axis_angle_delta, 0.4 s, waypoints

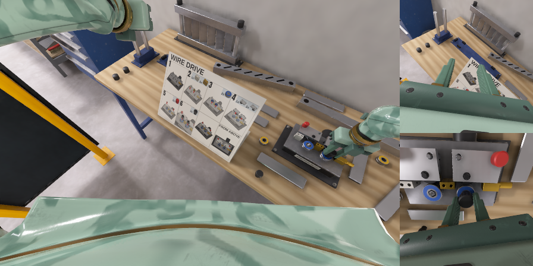R 353 -480 104, -1 0 -100, -34 -94 1, 26. L 564 180 430, 82 0 -57, 0 -100 0, 46. Base. Camera 102 2 660, 50 2 -87, 3 -100 0

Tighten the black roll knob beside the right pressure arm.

right position: 0.0 -0.1 -0.1; rotation: 0.00 0.00 -1.00 49.1; gripper: 0.0
left position: 0.0 0.0 0.0
base: 0.0 0.0 0.0
